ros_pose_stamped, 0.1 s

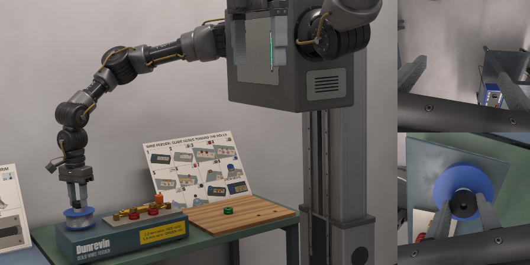R 545 -454 925, 0 0 -100, 53 -85 0, 38. L 411 482 1386, 0 0 -100, 0 100 0, 110. Base. Camera 849 1226 1417, -40 -90 -17, -91 41 -5
right_pose: {position: {x: 0.5446, y: -0.4542, z: 0.9254}, orientation: {x: -0.960, y: -0.278, z: 0.001, w: 0.002}}
right_gripper: {position: 0.0382}
left_pose: {position: {x: 0.4108, y: 0.4817, z: 1.3859}, orientation: {x: 0.000, y: -1.000, z: 0.000, w: 0.000}}
left_gripper: {position: 0.1100}
base: {forward: 0.0000, left: 0.0000, turn_left: 0.000}

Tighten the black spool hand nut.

right_pose: {position: {x: 0.5448, y: -0.4542, z: 0.9253}, orientation: {x: -0.992, y: -0.125, z: 0.000, w: 0.002}}
right_gripper: {position: 0.0287}
left_pose: {position: {x: 0.4107, y: 0.4815, z: 1.3861}, orientation: {x: 0.000, y: -1.000, z: 0.000, w: 0.000}}
base: {forward: 0.0000, left: -0.0002, turn_left: 0.000}
